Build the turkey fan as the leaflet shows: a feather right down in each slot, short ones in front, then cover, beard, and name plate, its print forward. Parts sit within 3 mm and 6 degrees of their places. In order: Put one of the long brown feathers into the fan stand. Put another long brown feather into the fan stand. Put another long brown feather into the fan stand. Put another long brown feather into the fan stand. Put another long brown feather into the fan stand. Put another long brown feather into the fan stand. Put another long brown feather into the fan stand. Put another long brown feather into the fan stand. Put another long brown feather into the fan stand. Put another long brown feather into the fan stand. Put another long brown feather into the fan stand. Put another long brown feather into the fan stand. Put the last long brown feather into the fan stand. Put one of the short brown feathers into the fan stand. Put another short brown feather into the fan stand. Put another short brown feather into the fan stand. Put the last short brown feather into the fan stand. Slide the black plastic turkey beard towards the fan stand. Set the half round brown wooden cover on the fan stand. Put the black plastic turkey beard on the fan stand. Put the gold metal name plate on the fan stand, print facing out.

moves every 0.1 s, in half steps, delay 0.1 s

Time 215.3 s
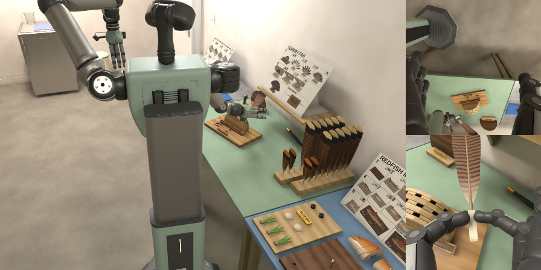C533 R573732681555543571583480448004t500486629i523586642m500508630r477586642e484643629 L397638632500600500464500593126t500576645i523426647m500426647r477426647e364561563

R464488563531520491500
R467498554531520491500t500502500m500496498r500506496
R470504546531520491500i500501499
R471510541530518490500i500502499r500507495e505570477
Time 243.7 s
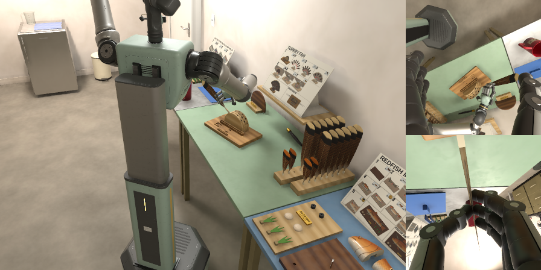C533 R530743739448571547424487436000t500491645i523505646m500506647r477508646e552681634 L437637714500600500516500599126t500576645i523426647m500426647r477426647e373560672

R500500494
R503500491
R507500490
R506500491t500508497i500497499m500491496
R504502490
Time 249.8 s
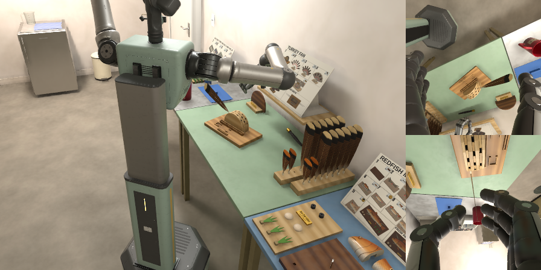C533 R569698689467586539421497439020t500480645i523518647m500518647r477519646e594639584 L437637714500600499516500599126t500576645i523426647m500426647r477426647e373560672

R547464420503504500500i500499500m500499500r500499500
R548472419506504503500
R548476416509504503500
R548482416509504503500
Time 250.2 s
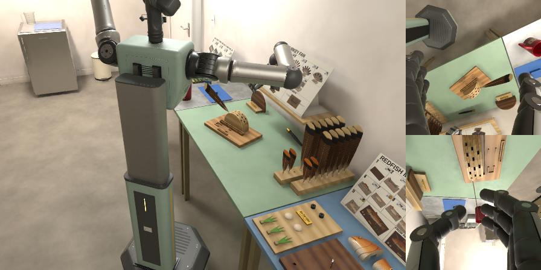C533 R579692674468585542419498442019t500480645i523518647m500518647r477518646e593631569 L437637714500600499516501599126t500576645i523426647m500426647r477426647e373560672

R548486416509506506500t500501500i500499500m500499500r500499500
R548490416510506507500t500503499m500498499e468440421
R548492413513506507500t500501500m500499500
R550490414513506507500
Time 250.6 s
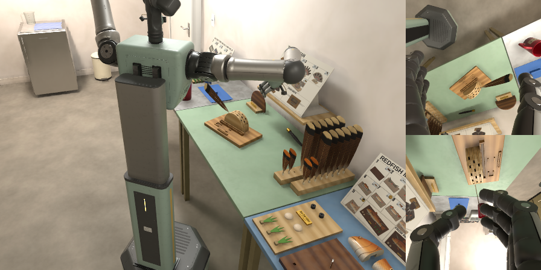C533 R591689653467580550416499446017t500482644i523517647m500516646r477517646e585613545 L437637714500600499516500599126t500576645i523426647m500426647r477426647e373560672

R551490413510508507500r500499500
R551490413511508505500t500502500i500498500m500499500
R547492414511506505500t500501500i500499500m500499500
R548494413511506505500m500500499e474492466
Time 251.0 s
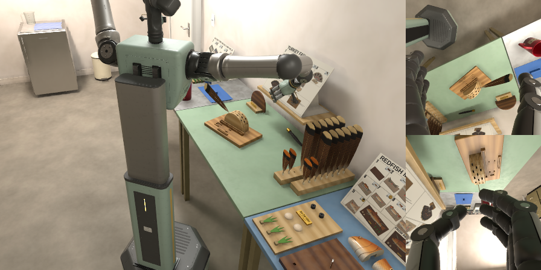C533 R601687637466574558414500450017t500482645i523516647m500516647r477516646e579607537 L437637714500600499516500599126t500576645i523426647m500426647r477426647e373560672

R550494414510506507500m500499500
R550494414510508507500m500500501
R547494414511508505500m500500501r500499500
R548492416511506505500
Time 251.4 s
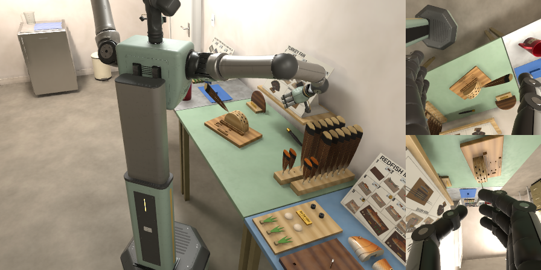C533 R613686619466568565411499454015t500483645i523516647m500516647r477516646e574605530 L437637714500600500516500599126t500576645i523426647m500426647r477426647e373561672

R550490414511506505500
R548492416510506507500
R547494417509506506500t500501500i500499500m500499499
R541506423507506504500
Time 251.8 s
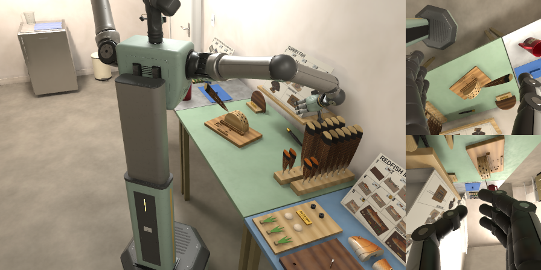C533 R624684601466560572409499458015t500483645i523516647m500516647r477515646e572606528 L437637714500600500516500599126t500576645i523426647m500426647r477426647e373561672

R534518430506504503500
R523526442504502501500
R515528456
R507524470
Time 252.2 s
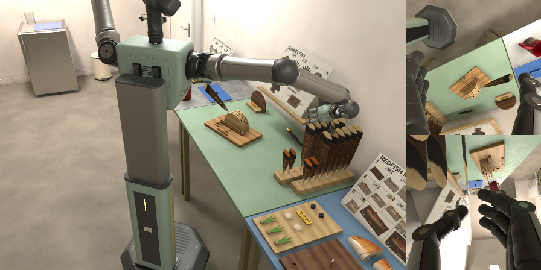C533 R633689584467556576408498461013t500483645i523515647m500515646r477515646e576611530 L437637714500600500516500599126t500576645i523426647m500426647r477426647e373561672

R503516480
R500508489
hold
hold
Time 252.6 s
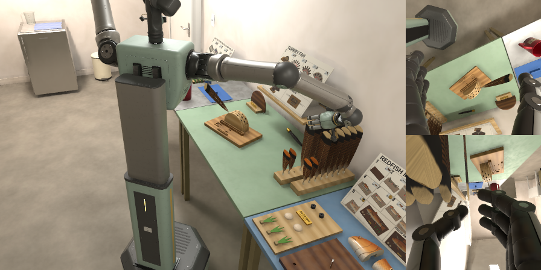C533 R634692581467556576408498461013t500483645i523515646m500515646r477515646e576613531 L437637714500600499516500599126t500576645i523426647m500426647r477426647e373561672

hold
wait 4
R497502500
R499508501
R500518500
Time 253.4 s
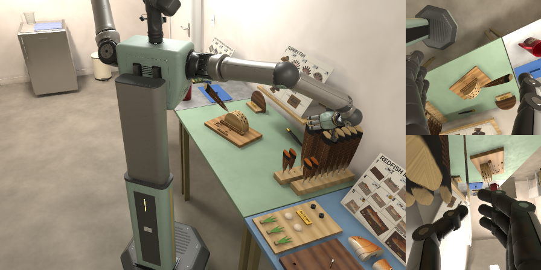C533 R634692581467556576408498461013t500483645i523515646m500515646r477515646e577613531 L437637714500600500516500599126t500576645i523426647m500426647r477426647e373561672

R500524500
R499526499
R497526497
R496520499
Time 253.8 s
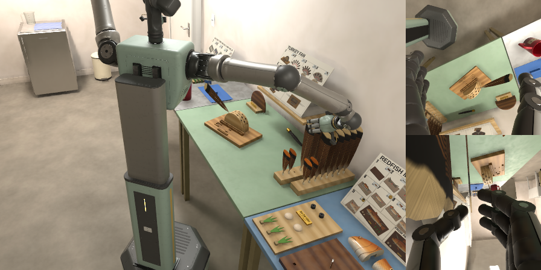C533 R635697581467556576408498461013t500483645i523515646m500515646r477515646e578617532 L437637714500600500516500599126t500576645i523426647m500426647r477426647e373561672

R496514499
hold
hold
hold
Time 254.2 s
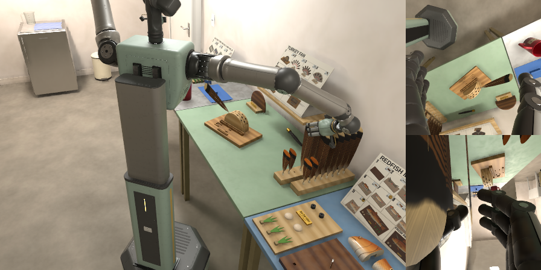C533 R634701581467556576408498461013t500483645i523515646m500515646r477515646e579619533 L437637714500600500516500599126t500576645i523426647m500426647r477426647e373561672

Rt500503500i500497500m500497500r500497500
Rt500504500i500495500m500496500r500496500
Rm500496500r500496500
Rt500504500i500495500m500496500r500496500
Rt500504500i500495500m500496500r500496500
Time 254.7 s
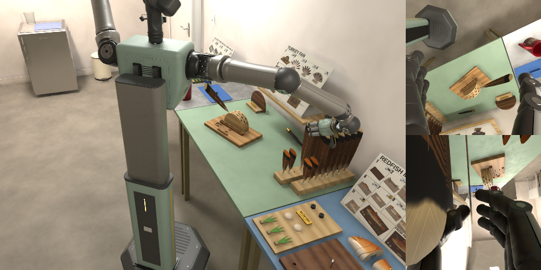C533 R634701581467556576408498461007t500487645i523511647m500511646r477512646e579619533 L437637714500600500516500599126t500576645i523426647m500426647r477426647e373561672

Rt500504500i500495500m500496500r500496500
Rt500504500i500495500m500496500r500495500
Rt500502500i500499500m500496500r500495500
Rt500502499i500499499m500500499r500500499
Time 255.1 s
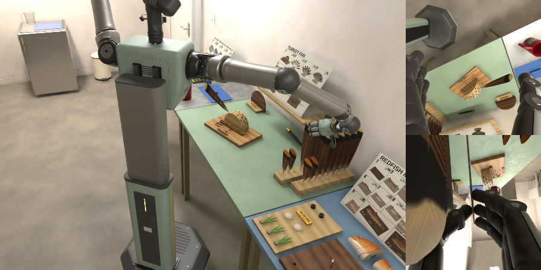C533 R634701581467556576408498461000t500490645i523507647m500508646r477508647e579619533 L437637714500600500516500599126t500576645i523426647m500426647r477426647e373561672

Rt500505497i500497498m500499499r500499499
Rt500508496i500495498m500498499r500498499
Rm500497499r500497499
Ri500495498
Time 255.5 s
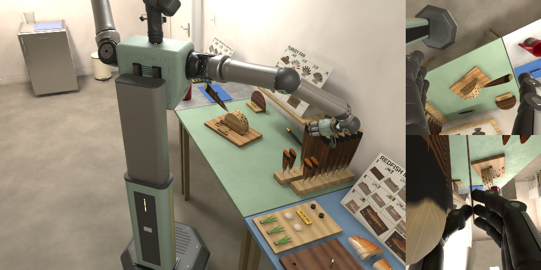C533 R634701581467556576408498461000t500491644i523506647m500507646r477507646e579619533 L437637714500600500516500599126t500576645i523426647m500426647r477426647e373561672

R496496499m500496498r500497498
R496492499
R497484497t500507497m500497499
R497478497
R496474499
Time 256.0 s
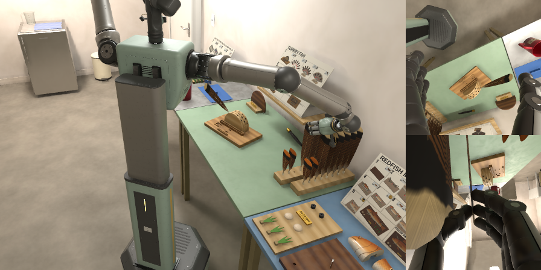C533 R634699581467556576408498461000t500491644i523506647m500507646r477507646e578618532 L437637714500600500516500599126t500576645i523426647m500426647r477426647e373561672

R496470499
R497470500
R497472500
R497476500
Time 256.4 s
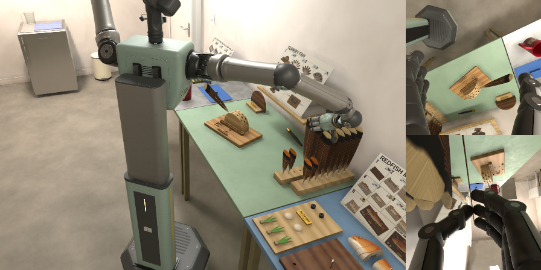C533 R634693581467556576408498461000t500491644i523506646m500507646r477507646e577614531 L437637714500600500516500599126t500576645i523426647m500426647r477426647e373561672

R497484497
R497490497
hold
hold
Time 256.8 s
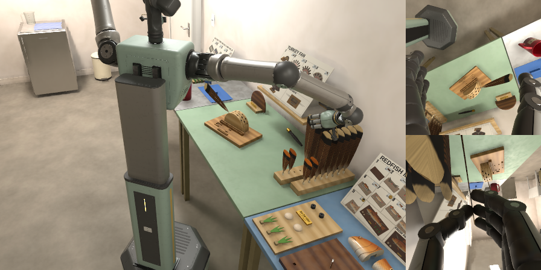C533 R634691581467556576408498461000t500491644i523506646m500507646r477507646e576613531 L437637714500600500516500599126t500576645i523426647m500426647r477426647e373561672

hold
R493496504
R489494511
R483492517
R478492526
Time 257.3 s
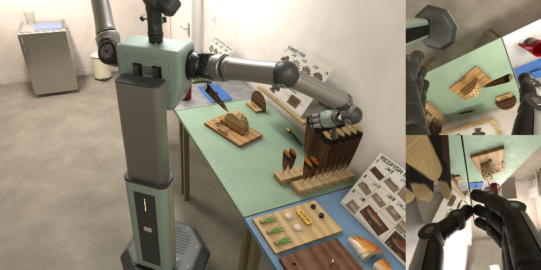C533 R634690583467556576408498461000t500491644i523506646m500507646r477507646e576612531 L437637714500600500516500599126t500576645i523426647m500426647r477426647e373561672

R472490534
R468488541
R464486549
R460484556
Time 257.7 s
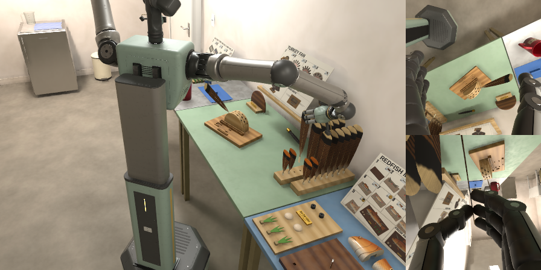C533 R629689590467556576408498461000t500491644i523506646m500507646r477507646e573610528 L437637714500600500516500599126t500576645i523426647m500426647r477426647e373561672

R454482564499500499500
R450482569497498497500e490504487
R449484573496496499500
R449486573494496497500
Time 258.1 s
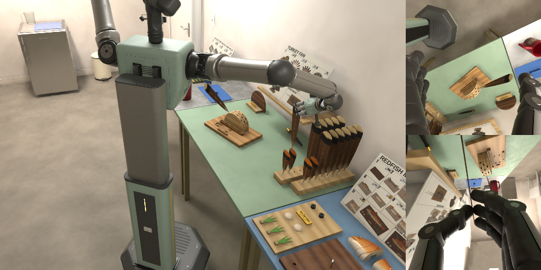C533 R618685606467558575408499460000t500491644i523506646m500507646r477507646e570609524 L437637714500600500516500599126t500576645i523426647m500426647r477426647e373560673

R449488573493496496500
R450486571491496497500
R447486574491494497500
R447486574490494496500
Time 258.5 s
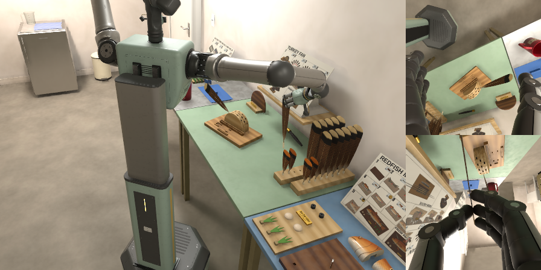C533 R608683622466563570409498458000t500491644i523506646m500507646r477507646e571609526 L437638714500600500516500599126t500576645i523426647m500426647r477426647e373560673

R450486574490494496500
R450486577493494496500
R450486574493496496500
R449486573490496496500
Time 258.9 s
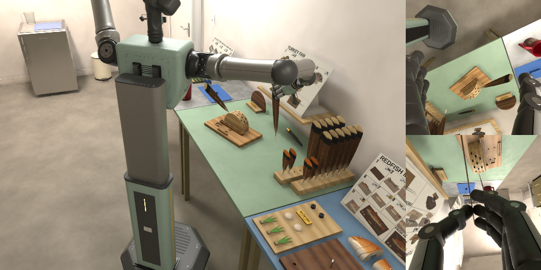C533 R597681639465568564411498454000t500491644i523506646m500507646r477507646e577611532 L437638714500600500516500599126t500576645i523426647m500426647r477426647e373560673

R449486573490494496500
R449486576491494494500
R449486576491494494500
R447488574490494496500
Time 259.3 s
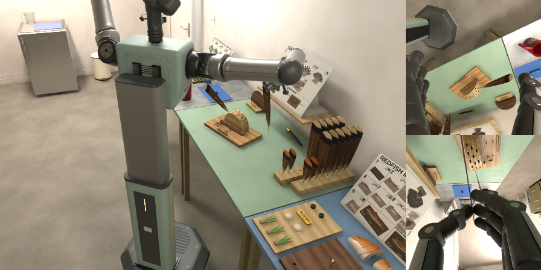C533 R587678655465574558413497451000t500491644i523506646m500507646r477507646e585615544 L437637714500600500516500599126t500576645i523426647m500426647r477426647e373560673

R447488574491496497500
R450486574491496497500
R449486576491494494500
R449488576491494494500
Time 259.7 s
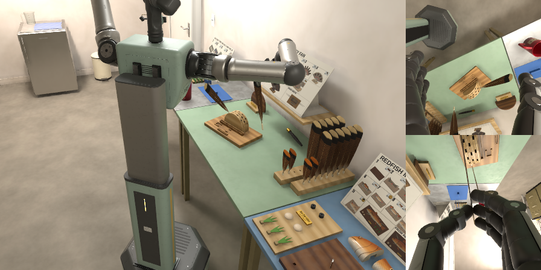C533 R578677669465578552415496448000t500491644i523506646m500507646r477507646e591622557 L437637714500600500516500599126t500576645i523426647m500426647r477426647e373560673

R450488574490496496500
R447488574490494496500e507528622
R447488574490494496500e499502616
R449486573491496494500e495482612
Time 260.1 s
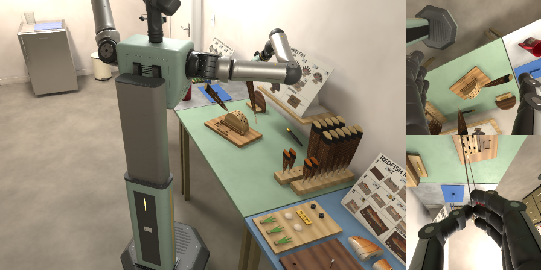C533 R566675688465583544417494444000t500491644i523506646m500507646r477507646e594631588 L437638714500600500516500599126t500576645i523426647m500426647r477426647e373561672

R447486571491496494500e486468603
R449488570491494494500e482458599
R447488574491494494500e470448602
R447490574490496496500e462442600
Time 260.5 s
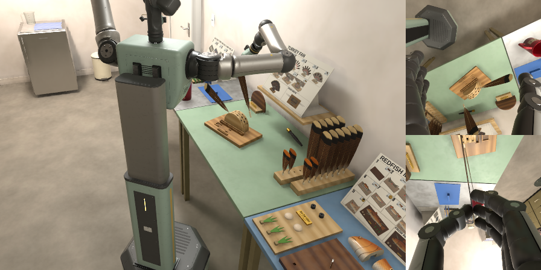C533 R557673702466586537419493441000t500491644i523506646m500507646r477507646e592625604 L437638714500600500516500599126t500576645i523426647m500426647r477426647e373560672

R447496574491498494500e453440597
R447500571490498493500e445440594
R444508569490498493500e435450596
R443514567490498490500e425460594
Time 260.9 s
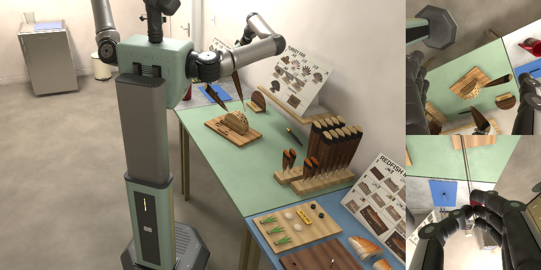C533 R546672719468590529420492440000t500491644i523506646m500507646r477507646e582612625 L437637714500600500516500599126t500576645i523426647m500426647r477426647e373560672

R446520564490500490500e416472592
R446522564490500490500
R444524563490500490500
R444526560490500490500e387498585
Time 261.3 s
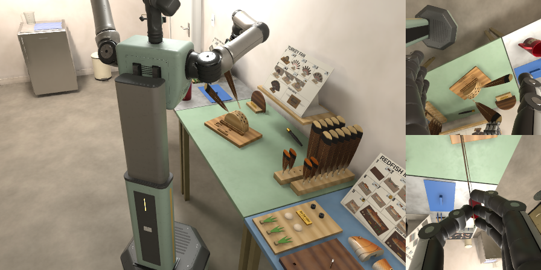C533 R533677735475595520420492440000t500491644i523506646m500507646r477507646e559605649 L437637714500600500516500599126t500576645i523426647m500426647r477426647e373560672

R450530554491500492500
R458530549494500494500
R465534539496500496500
R474530530499502496500e411532537
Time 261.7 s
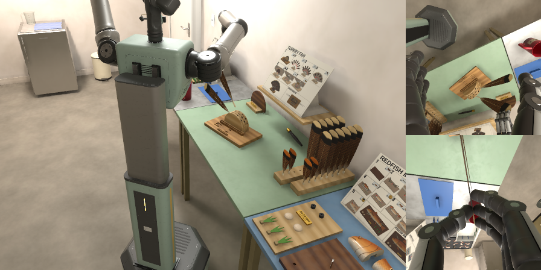C533 R524683746479597514420491440000t500491644i523506646m500507646r477507646e541607661 L436638714500600499516500599126t500576645i523426647m500426647r477426647e373560672

R478526523
R483520517500500497500
R487516510
R490510504
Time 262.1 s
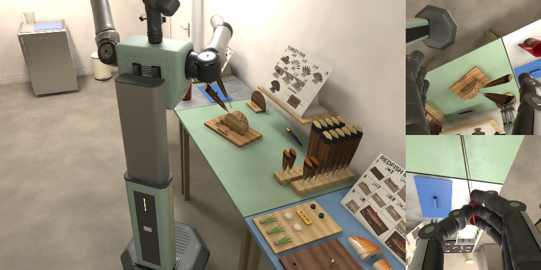C533 R519690753482598512420492441000t500491644i523506646m500507646r477507646e522614667 L437637714500600500516500599126t500576645i523426647m500426647r477426647e373560672

R496504499
hold
R503500491i500495498m500496499r500497500
hold
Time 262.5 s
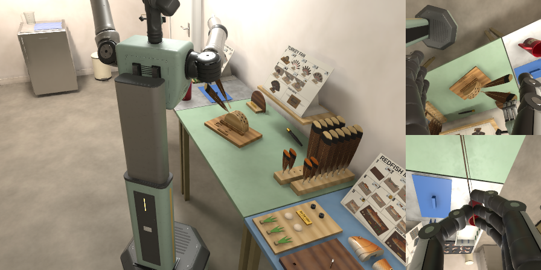C533 R517691755482598512420493441000t500491644i523506646m500507646r477507646e520615668 L436638714500600499516500599126t500576645i523426647m500426647r477426647e373561672

hold
R503500491
R504502490499500501500
R507506487
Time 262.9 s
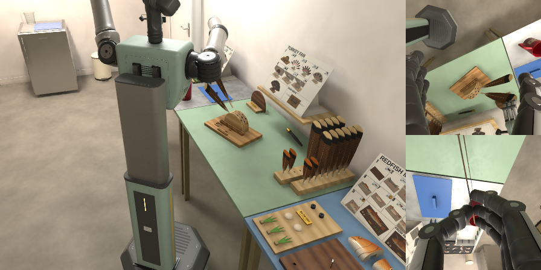C533 R518691755482598512420493441000t500491644i523505646m500506646r477508647e521615668 L436638714500600499516500599126t500576645i523426647m500426647r477426647e373561672

R508506486499498501500
R511506483497498503500
R510504484
R508504486499500501500
